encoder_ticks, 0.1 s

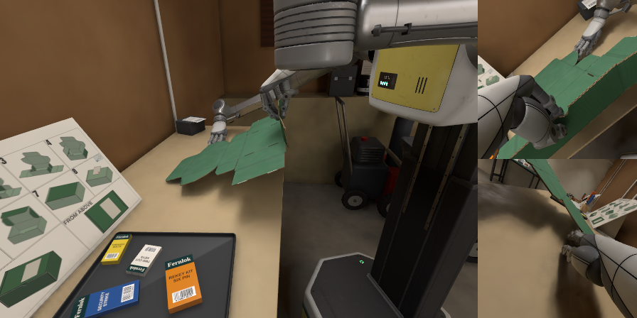R joints 25 57 -33 42 -55 79 75, 556 -496 822, -1 25 -97, 36 91 23, 39, tips 31 105 101, 29 155 104, 5 165 110, -19 156 105. L joints 89 17 -77 128 62 -93 102, 397 -158 1073, -19 10 -98, -88 43 21, 0, tips 17 -41 133, 25 -56 136, 7 -55 135, -11 -53 131. Torso joints 786. Camera 636 527 1263, -14 -89 -43, -98 17 -4
2332,2701,1676,2528,1424,2951,2899,39,31,105,101,29,155,104,5,165,110,-19,156,105,3058,2244,1177,3507,2758,992,3203,0,17,-41,133,25,-56,136,7,-55,135,-11,-53,131,786

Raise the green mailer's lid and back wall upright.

2323,2690,1690,2519,1441,2955,2871,39,31,105,101,29,155,104,5,165,109,-19,157,105,3048,2240,1144,3540,2698,981,3234,0,12,-59,126,23,-46,131,6,-52,133,-11,-53,130,786
